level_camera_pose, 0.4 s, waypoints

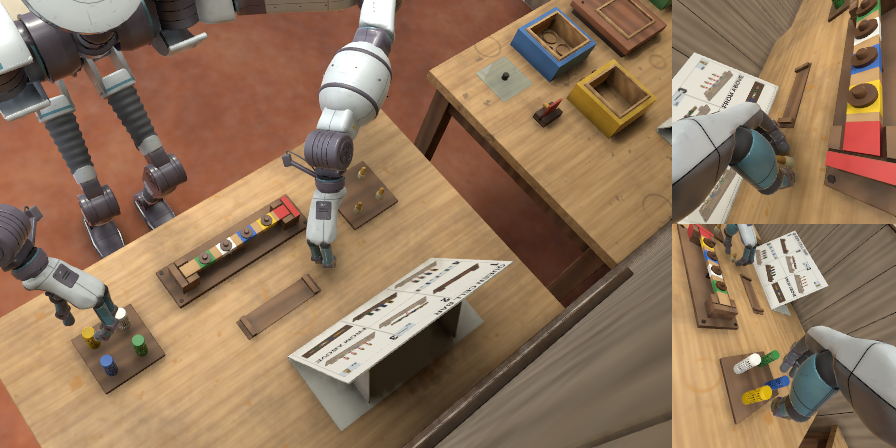R -307 1316 438, -1 95 -32, 97 -7 -23, 47, tips 21 24 153, 29 91 155, 6 92 154. L 174 1423 678, 26 96 -6, 12 3 99, 32, tips 21 -32 153, 30 -84 155, 6 -85 154. Base. Camera 1449, 12 88 46, 99 -14 0
R423829359499595468597493477047t500500500i500500500m500500500 L544856420526596494512503599032t500500500i500500500m500500500 B500500500

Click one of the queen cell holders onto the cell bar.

Ri500501500 L544857420526596494512503599033m499500500
